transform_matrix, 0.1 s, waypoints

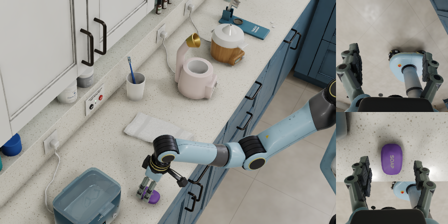R 637 -256 53, 12 -11 -99, -69 -73 0, 78. L 616 242 -24, 0 0 -100, 0 -100 0, 104. Camera 965 680 1430, -25 -65 -71, -96 27 9
right matrix: 0.717 -0.687 0.120 0.637 -0.678 -0.726 -0.113 -0.256 0.164 0.000 -0.986 0.053; gripper: 0.078
left matrix: 1.000 0.000 -0.001 0.616 0.000 -1.000 0.000 0.242 -0.001 0.000 -1.000 -0.024; gripper: 0.104

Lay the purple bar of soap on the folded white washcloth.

right matrix: 0.719 -0.685 0.118 0.634 -0.676 -0.728 -0.110 -0.257 0.161 -0.001 -0.987 0.032
left matrix: 1.000 -0.001 -0.001 0.616 -0.001 -1.000 0.001 0.241 -0.001 -0.001 -1.000 -0.023
